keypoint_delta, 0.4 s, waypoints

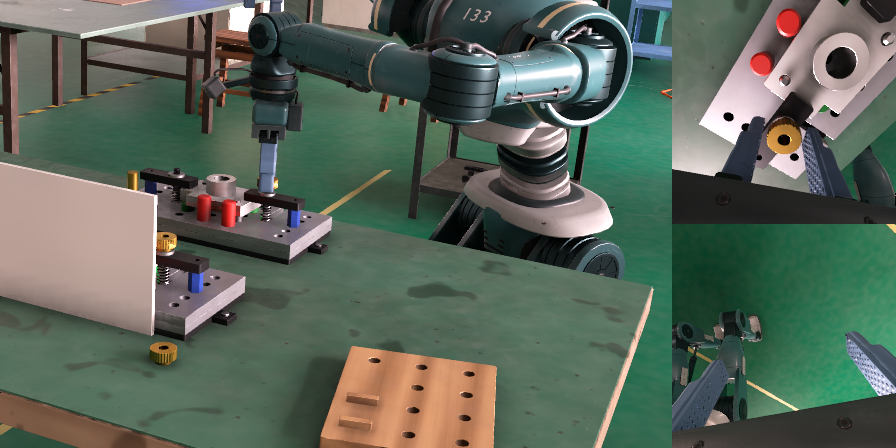R -117 273 2003, 0 100 0, -45 0 89, 110. L -65 446 1474, 0 100 0, -1 0 100, 37. Base. Camera 539, 3 33 95, 100 -8 0

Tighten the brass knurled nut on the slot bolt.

R500500500 L500501500457499480542499519
